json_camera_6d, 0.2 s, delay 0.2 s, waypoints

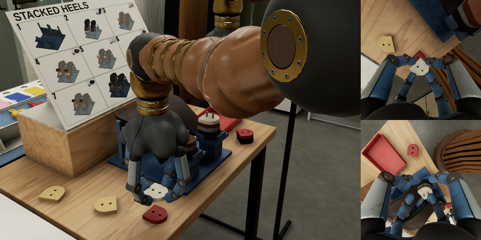R 114 -62 949, 2 90 45, -42 41 -81, 62, tips 0 -41 179, 41 0 179, 0 41 179, -42 0 179. L -48 144 750, 1 90 43, 57 -36 74, 41, tips 0 30 179, 31 0 178, 0 -31 179, -30 0 178. Camera 529, -1 -90 -44
{"right": {"position": [0.114, -0.062, 0.949], "rotation": [0.908, 0.174, -0.381, -0.418, 0.410, -0.811], "gripper": 0.062, "thumb": [0.000, -0.041, 0.179], "index": [0.041, 0.000, 0.179], "middle": [0.000, 0.041, 0.179], "ring": [-0.042, 0.000, 0.179]}, "left": {"position": [-0.048, 0.144, 0.750], "rotation": [-0.823, -0.235, 0.518, 0.568, -0.363, 0.739], "gripper": 0.041, "thumb": [0.000, 0.030, 0.179], "index": [0.031, 0.000, 0.178], "middle": [0.000, -0.031, 0.179], "ring": [-0.030, 0.000, 0.178]}}

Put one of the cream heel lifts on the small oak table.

{"right": {"position": [0.079, -0.049, 0.922], "rotation": [0.827, 0.235, -0.511, -0.562, 0.365, -0.742], "gripper": 0.062, "thumb": [0.000, -0.040, 0.179], "index": [0.042, 0.000, 0.179], "middle": [0.000, 0.041, 0.179], "ring": [-0.041, 0.000, 0.179]}, "left": {"position": [-0.049, 0.172, 0.761], "rotation": [-0.827, -0.238, 0.509, 0.561, -0.372, 0.739], "gripper": 0.028, "thumb": [0.000, 0.020, 0.175], "index": [0.020, 0.000, 0.174], "middle": [0.000, -0.016, 0.172], "ring": [-0.019, -0.001, 0.173]}}
